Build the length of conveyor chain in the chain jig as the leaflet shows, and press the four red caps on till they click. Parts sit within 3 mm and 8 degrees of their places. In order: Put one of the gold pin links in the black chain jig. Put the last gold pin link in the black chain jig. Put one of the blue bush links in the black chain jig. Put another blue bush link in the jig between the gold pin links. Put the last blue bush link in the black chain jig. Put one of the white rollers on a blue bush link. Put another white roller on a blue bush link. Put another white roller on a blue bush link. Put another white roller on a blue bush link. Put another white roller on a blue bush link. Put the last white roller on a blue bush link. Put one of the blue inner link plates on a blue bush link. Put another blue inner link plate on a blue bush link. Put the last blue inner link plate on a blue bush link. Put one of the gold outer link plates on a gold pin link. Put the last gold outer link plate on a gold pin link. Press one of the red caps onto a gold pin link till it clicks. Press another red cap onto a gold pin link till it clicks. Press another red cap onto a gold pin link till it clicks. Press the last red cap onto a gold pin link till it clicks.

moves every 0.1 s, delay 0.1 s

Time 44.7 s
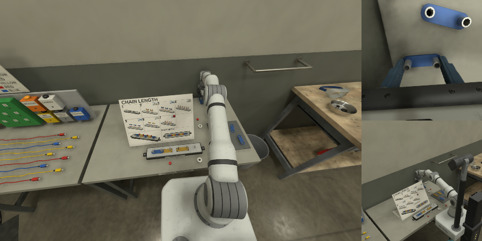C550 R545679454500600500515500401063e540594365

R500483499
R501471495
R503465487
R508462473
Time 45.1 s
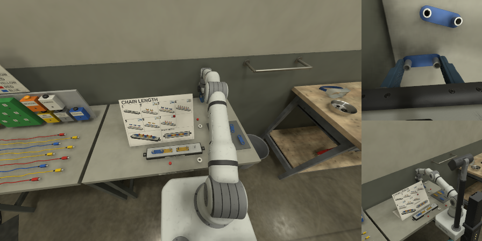C550 R545667451500600500515500401063e541584363

R512465459
R515469448
R516473443
R514477440
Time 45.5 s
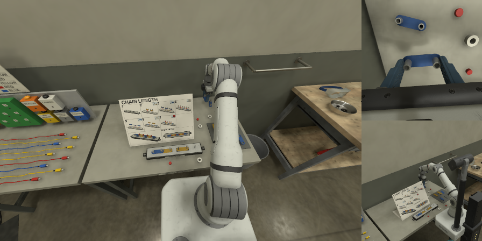C550 R551656430500600501515501401063e543558349

R512480438
R508482437499499500500
R503484437499497500500
R497486437499490500500
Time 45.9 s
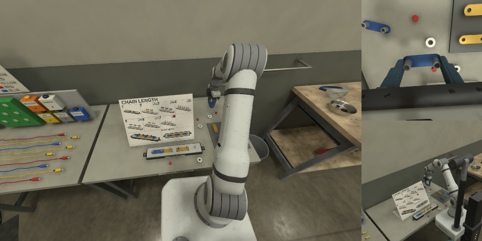C550 R554649404500600501518501402063e544538331

R491489437499483500500
R484492438499477500500
R477495440499474500500
R469499444499471500500
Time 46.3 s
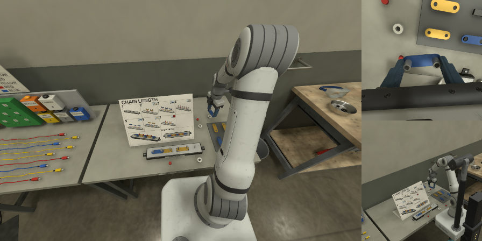C550 R547646379500600500549500413063e541526313

R462502448499468500500
R456504452499466500500
R452506456500466500500
R449508460500466500500
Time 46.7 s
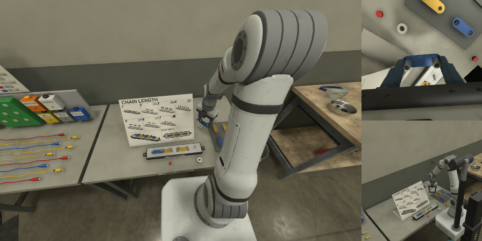C550 R532648362501600501580500439063e534520299

R447509464499466500500
R445511466499467501500
R444513468499469501500
R446515469500472501500
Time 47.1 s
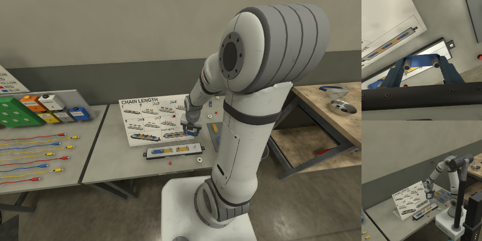C550 R508653346501600500599499486063e527519294

R450517472500476501500
R460519477499482501500
R470520484499488501500
R482517491499492501500
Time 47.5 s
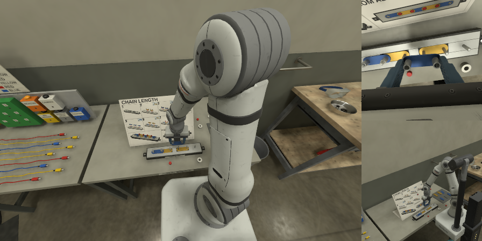C550 R494659337500600500600500508063e518521297

R491513496500495500500
R497507499500498500500
hold
hold
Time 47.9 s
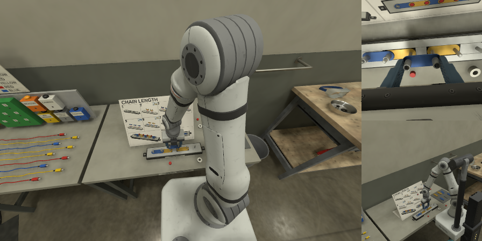C550 R492663336500600500599500512063e515523299

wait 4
R500501500
R499502499500499500500
R500503499
R500504500
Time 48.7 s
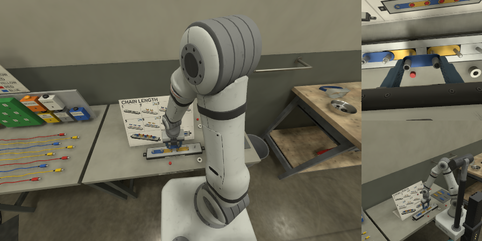C550 R492664336500600500599500513063e515523300

R500506500
R500506500
R500506500
R500505500
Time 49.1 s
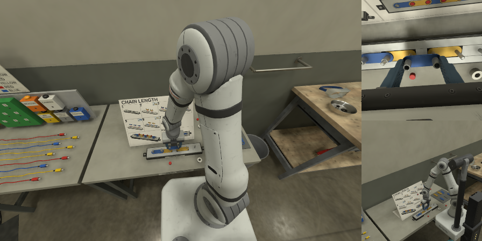C550 R492666336500600500599500513063e514524302

R500506500
R500506500
R500506500
R500505500
